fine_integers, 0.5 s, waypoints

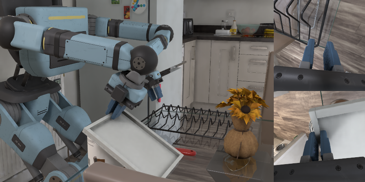R 664 -528 925, -51 0 -86, 86 0 -51, 9. L 568 16 832, 42 0 -91, -91 0 -42, 22. Camera 1114 -1322 1201, -42 88 -23, 90 43 0
66406,-52767,92491,-19182,-19226,5234,867,56832,1631,83202,-19771,19845,-4390,2190

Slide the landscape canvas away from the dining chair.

66304,-52774,92391,-19181,-19230,5226,3967,56821,1629,83185,-19768,19843,-4386,2189
